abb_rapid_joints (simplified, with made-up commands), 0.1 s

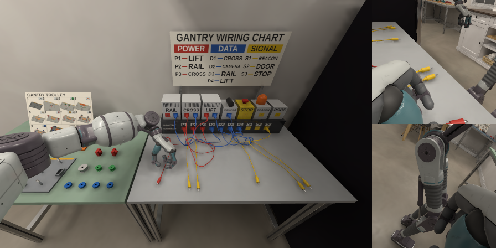R joints 77 138 -121 134 121 -48 -131, -24 -471 12, -4 0 -100, 2 100 0, 12, tips 24 36 133, 26 81 136, 8 54 93. L joints 96 38 -91 82 127 -87 -53, 590 116 38, -58 15 -80, 25 97 0, 12, tips 24 -35 133, 26 -81 135, 9 -54 93. Torso joints 478. Base. Head 0 37. Camera 204 0 605, 80 0 -60, 0 -100 0
T_ROB_R: MoveAbsJ [77.2,137.7,-120.9,133.6,121.4,-48.2,-130.8], v10, fine, tool0;
T_ROB_R: g_MoveTo 11.6;
T_ROB_R: Set_thumb [24.2,35.7,133.3];
T_ROB_R: Set_index [26.0,81.0,135.5];
T_ROB_R: Set_middle [8.3,54.5,92.9];
T_ROB_L: MoveAbsJ [95.5,37.6,-90.8,82.2,127.3,-86.7,-53.2], v10, fine, tool0;
T_ROB_L: g_MoveTo 11.8;
T_ROB_L: Set_thumb [24.0,-35.4,132.9];
T_ROB_L: Set_index [26.2,-81.1,135.3];
T_ROB_L: Set_middle [8.8,-54.2,92.7];
Set_torso [478.4];
Set_base [0.0,0.0,0.0];
Set_head [0.0,37.1];

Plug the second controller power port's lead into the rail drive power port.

T_ROB_R: MoveAbsJ [77.2,137.7,-121.0,133.6,121.3,-48.2,-130.8], v10, fine, tool0;
T_ROB_R: g_MoveTo 11.4;
T_ROB_R: Set_thumb [23.9,35.1,133.3];
T_ROB_R: Set_index [26.0,80.4,135.4];
T_ROB_R: Set_middle [8.0,54.6,92.6];
T_ROB_L: MoveAbsJ [95.2,38.3,-90.7,83.6,127.0,-86.5,-53.1], v60, fine, tool0;
T_ROB_L: Set_thumb [24.1,-35.5,133.2];
T_ROB_L: Set_index [26.4,-80.3,135.2];
T_ROB_L: Set_middle [8.8,-54.7,92.3];
Set_base [0.1,0.0,0.0];
Set_head [-0.2,37.1];
